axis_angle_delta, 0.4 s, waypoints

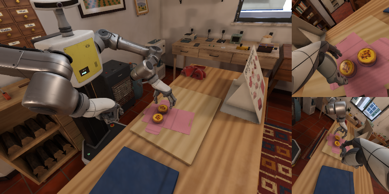R 538 -334 217, 0 0 -100, 34 94 0, 0, tips 27 86 102, 31 118 131, 5 44 71, -11 41 63. L 623 11 61, 0 0 -100, -100 0 0, 77, tips 11 -4 134, 26 -97 136, 7 -97 135, -11 -43 70. Base. Camera 824 -561 581, -38 70 -61, 90 42 -8

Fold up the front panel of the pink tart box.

right position: 0.0 0.0 0.0; thumb: 0.0 0.0 0.0; index: 0.0 0.0 0.0; middle: 0.0 0.0 -0.1; ring: 0.0 0.0 0.0
left position: -1.3 -0.8 2.6; rotation: 0.83 0.56 0.08 0.1; gripper: 7.7; thumb: 0.0 0.1 0.0; index: 0.0 0.0 0.0; middle: 0.0 -0.1 0.0; ring: 0.0 0.0 0.1
base: 0.0 0.0 0.0
